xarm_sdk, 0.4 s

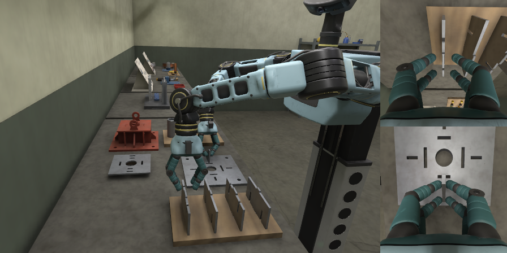R 439 -76 38, -1 44 -90, 100 0 -1, 5, tips 19 -10 130, 19 11 131, -19 11 130, -19 -10 131. L 577 262 125, 0 21 -98, -100 0 0, 28, tips 19 22 131, 19 -22 131, -19 -22 131, -19 22 131. Base. Camera 659 820 498, -14 -93 -35, -99 14 3
right.set_servo_cartesian([439.4, -75.7, 37.5, -179.5, -25.8, 89.6])
right.set_gripper_position(40)
right.move_thumb(18.6, -10.0, 129.8)
right.move_index(18.6, 11.4, 130.5)
right.move_middle(-18.6, 11.1, 130.4)
right.move_ring(-18.6, -10.2, 130.6)
left.set_servo_cartesian([577.1, 261.8, 124.7, -179.9, 12.0, -90.2])
left.set_gripper_position(210)
left.move_thumb(18.6, 22.2, 131.2)
left.move_index(18.6, -21.6, 131.2)
left.move_middle(-18.6, -21.7, 131.2)
left.move_ring(-18.6, 21.6, 131.2)
base.move(0.0, 0.0, 0.0)

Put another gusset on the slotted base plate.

right.set_servo_cartesian([437.6, -104.4, 72.1, -179.4, -24.0, 89.6])
right.set_gripper_position(210)
right.move_thumb(18.7, -21.8, 130.0)
right.move_index(18.6, 22.4, 130.5)
right.move_middle(-18.6, 23.1, 130.4)
right.move_ring(-18.6, -21.6, 130.8)
left.set_servo_cartesian([577.4, 262.2, 124.5, -179.9, 12.0, -90.2])
left.set_gripper_position(217)
left.move_thumb(18.6, 22.4, 131.3)
left.move_index(18.6, -22.5, 131.5)
left.move_middle(-18.6, -22.5, 131.5)
left.move_ring(-18.6, 22.5, 131.5)
base.move(0.1, 0.2, 0.0)
